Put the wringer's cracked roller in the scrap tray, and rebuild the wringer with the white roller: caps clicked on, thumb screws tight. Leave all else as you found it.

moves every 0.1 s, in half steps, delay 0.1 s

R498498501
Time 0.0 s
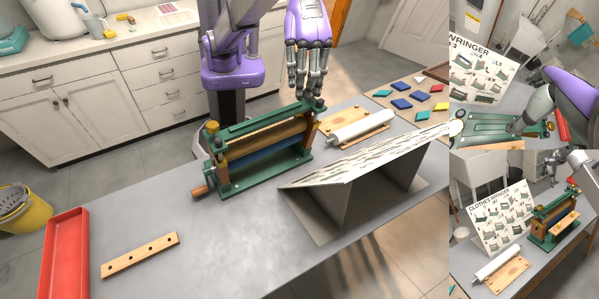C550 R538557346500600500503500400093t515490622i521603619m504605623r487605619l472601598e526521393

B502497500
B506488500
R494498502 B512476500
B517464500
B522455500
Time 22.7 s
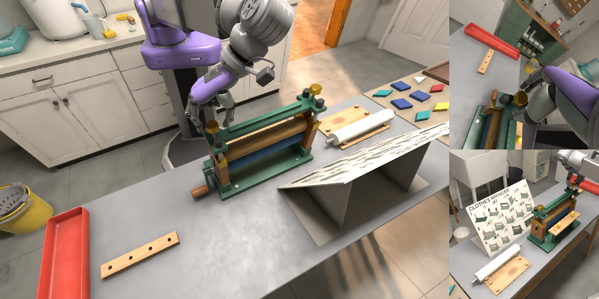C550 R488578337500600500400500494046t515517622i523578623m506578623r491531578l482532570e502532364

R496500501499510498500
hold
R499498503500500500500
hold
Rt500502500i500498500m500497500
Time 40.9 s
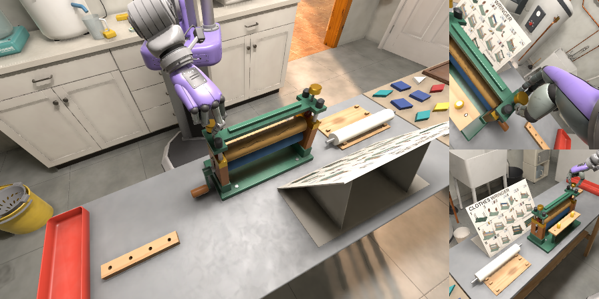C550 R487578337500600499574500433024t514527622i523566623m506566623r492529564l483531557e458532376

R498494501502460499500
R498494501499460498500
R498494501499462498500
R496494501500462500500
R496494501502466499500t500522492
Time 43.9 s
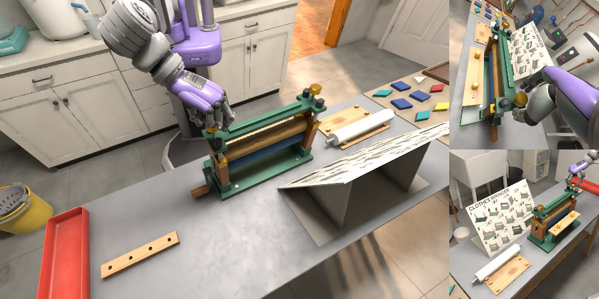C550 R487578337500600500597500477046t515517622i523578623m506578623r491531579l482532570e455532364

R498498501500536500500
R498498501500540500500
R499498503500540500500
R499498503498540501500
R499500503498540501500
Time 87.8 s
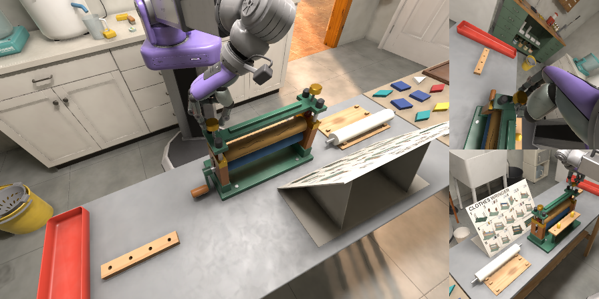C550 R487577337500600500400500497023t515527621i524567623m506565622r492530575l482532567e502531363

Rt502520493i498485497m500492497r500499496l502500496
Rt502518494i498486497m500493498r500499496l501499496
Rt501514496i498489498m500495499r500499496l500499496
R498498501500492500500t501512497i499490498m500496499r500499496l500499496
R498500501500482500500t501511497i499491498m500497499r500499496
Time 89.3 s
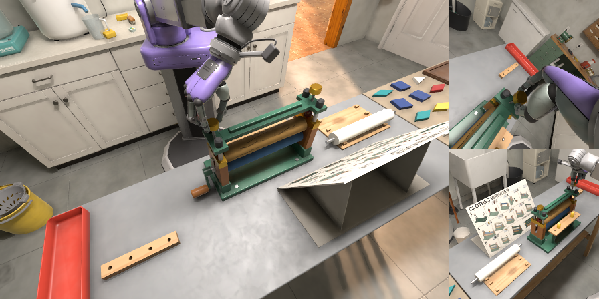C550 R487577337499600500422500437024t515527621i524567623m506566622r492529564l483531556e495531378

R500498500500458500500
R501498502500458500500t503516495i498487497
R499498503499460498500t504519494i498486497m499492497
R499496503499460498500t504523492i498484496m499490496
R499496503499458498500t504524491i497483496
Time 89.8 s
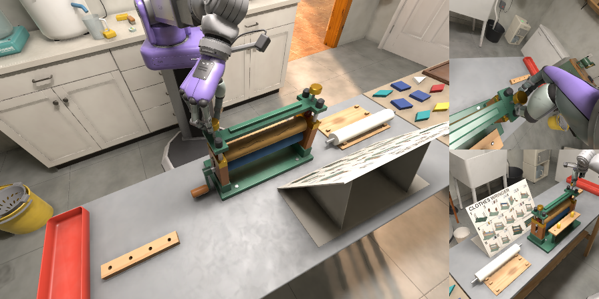C550 R487577337500600500450500413024t515527621i524567623m506566622r492529564l483531556e487531384

R501498502499458498500t504522492
R499496503499460498500t504521493
R499496503500460500500t504520493i498484496m500491497
R499496503500460500500t503519493m501492497
R499496503499460498500t503517494i498486497m501493498
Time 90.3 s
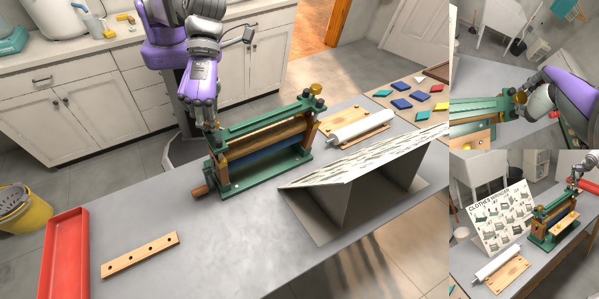C550 R487577337499600500485500401024t515527622i524567623m505566622r492529564l483531556e478531387

R499496503499460498500t503516495m500494498
R501496502500458500500
R501496502500458500500t503515495i498487497m500494498
R501496502501460497500t503514495i499487497
R499496503501460497500
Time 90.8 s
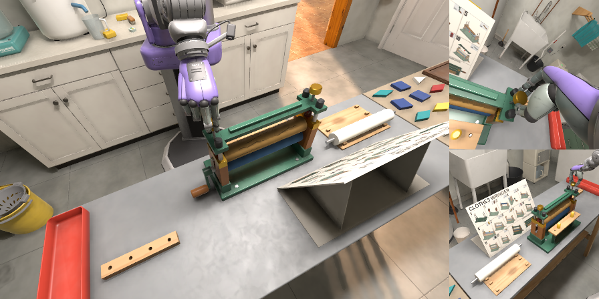C550 R487576337499600499521499402024t515527622i523567623m506566623r492529564l483531556e470531387

R499496503500460500500t503515495
R500496504500460500500t504519494i498486497m500493498
R499496503501458497500t504521493i498485497m500492497
R499496503501458497500
R499496503502458499500t504520493
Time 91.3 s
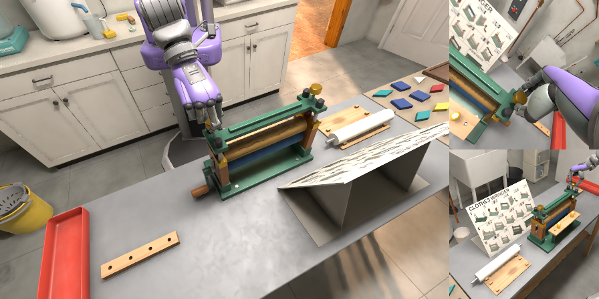C550 R487576336500600500555499416024t515526622i524566623m506565623r492529564l483531556e463531382

R499496503500460500500t504519494i497487497m500494498
R499496503500460500500t504517494i497488497m500495498
R497496503500460500500t503514496i498490498m500497499
R497496503502460499500t503515496
R498496505502460499500t503516495
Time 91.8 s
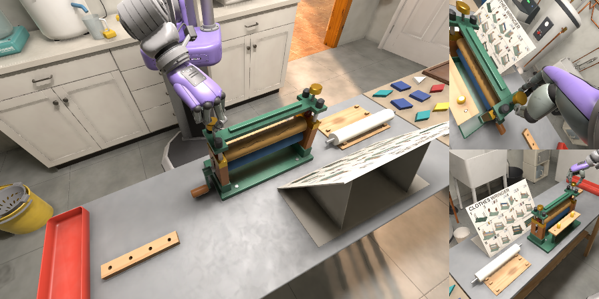C550 R487576336500600500583500444025t515526622i524566623m506565623r492529564l483531556e457531373

R500496504502458499500
R499496503500460500500
R497496503500460500500
R497496503500466500500
R497494503502476499500
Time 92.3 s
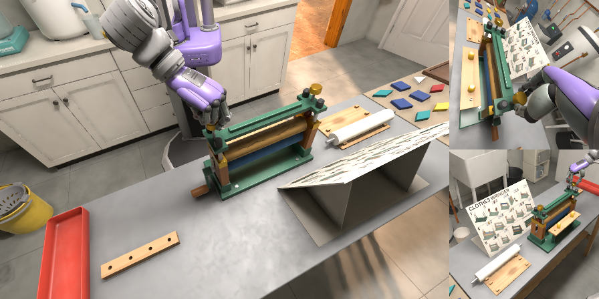C550 R487576336500600500597500474025t515526622i524566623m506565623r492529564l483531556e455531366

R497494503502488499500t503517495i498489498m500496499
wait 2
Rt502513497i499492499m500497499
Rt501504499i500497499m500499499
Rt500499500i500501500m500501500r500501500
Rr500500501
R497496503t500499500m500501500r500499500
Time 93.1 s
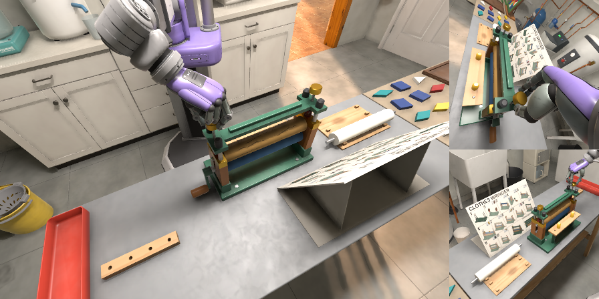C550 R487576336501600500598500482027t515525622i523567623m506566623r492529564l483531556e455530362

Ri500501500r500500499
Rt500497500i500503500m500503500r500500499
R496498501t500494500i500509500m500508500r500500503l500499504
Rt500491500i500510499m501511500r499501507l500500504
Rt500494500i500507499m501507500r499501505l499501507
Rt500498500i500502499r499500503l500500505
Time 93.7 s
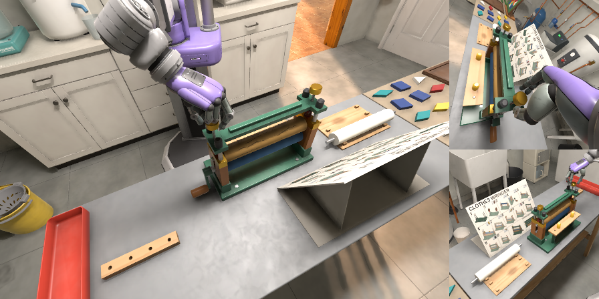C550 R487576337500600500598500481042t515518622i523576624m506575623r492529568l483531559e455530362

Rt500501500r500501507l500501508
Rl500500505
Rr500501503l500500504
Rr499501502l500501502
Rl500501502
Rl500501502
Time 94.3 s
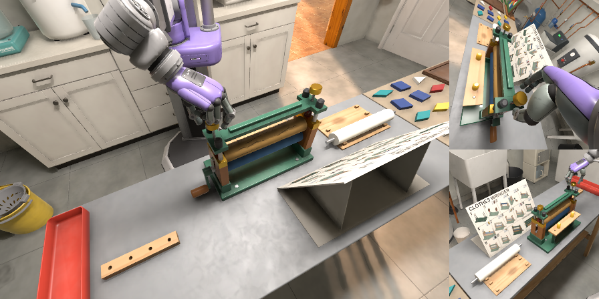C550 R487576337500600500598500481046t515517622i523578623m507578623r491531578l482532569e455530362

hold
R499498503498508501500
R499498503498518501500
R499498503498528501500
R499498503500536500500
R499498503500540500500
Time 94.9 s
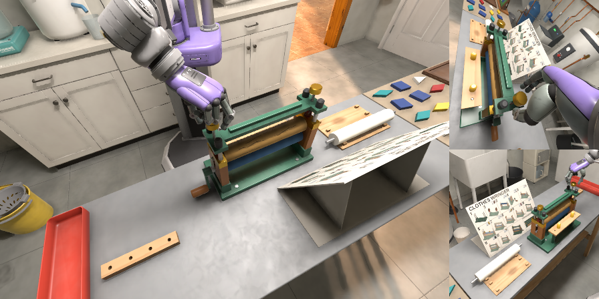C550 R487576337500600500596500470046t515517622i523578623m507578623r491531578l482532570e455530366

R498498501500542500500
R498500501498540501500
R499500503498540501500
R499498503500540500500
R498498501500542500500
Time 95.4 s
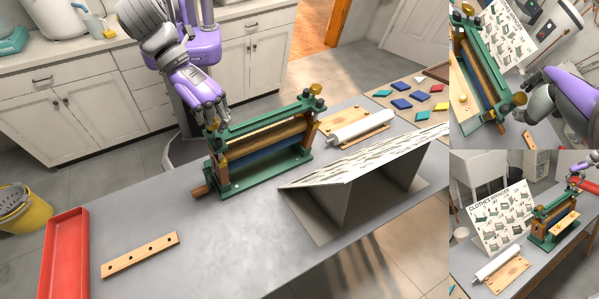C550 R487576337500600500579500438046t515517622i523578623m507578623r491531578l482532570e458531375

R496498501498542501500
R497498503498540501500
R499498503500540500500
R498500501500540500500
R498500501498540501500
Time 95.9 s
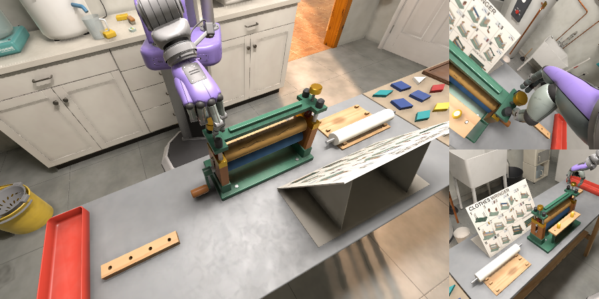C550 R487576337500600500551500414046t515517622i523578623m507578623r491531578l482532570e463531382

R497498503498540501500
R497498503500540500500
R496498501500540500500
R498498501500540500500
R498498501500540500500
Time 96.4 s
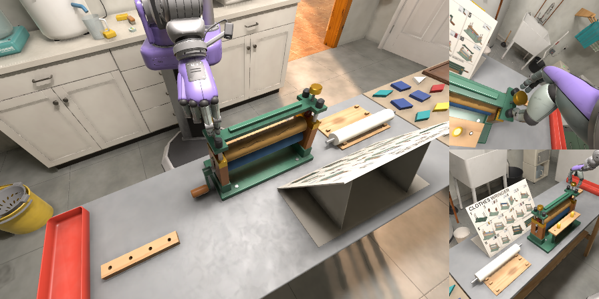C550 R487576337500600500517500401046t515517622i523578623m507578623r491531578l482532570e470531386

R499498503500542500500
R498498501500542500500
R500498500501540502500
R500498500501540502500
R499498503500540500500
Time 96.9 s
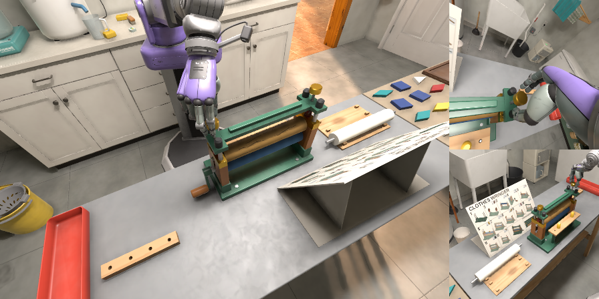C550 R487576337500600500481500402046t515517622i523578623m507578623r491531578l482532570e478531387

R496498501500540500500
R498500501501540502500
R500500500501542502500
R498500501500542500500
R498500501500540500500
